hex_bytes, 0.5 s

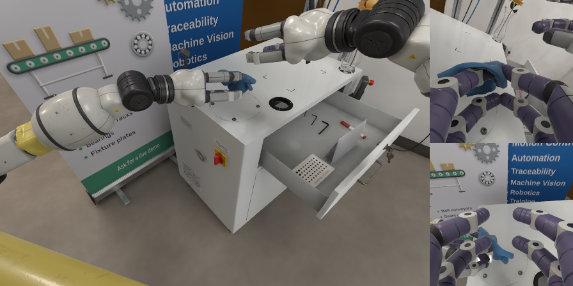R 137 274 699, -54 38 75, 81 1 58, 40, tips 29 -33 234, 29 33 234, -29 33 234, -29 -33 235. L 71 416 692, 87 21 45, 50 -43 -75, 0, tips 30 10 236, 29 -16 236, -29 -12 235, -29 8 235. Camera 1402, 0 71 70, 100 0 0

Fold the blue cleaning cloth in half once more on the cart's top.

70F9A66EDAC8943716CD2800800800800800800800800800800800800ADF6E471F7A154A9FEFFF800800800800800800800800800800800800
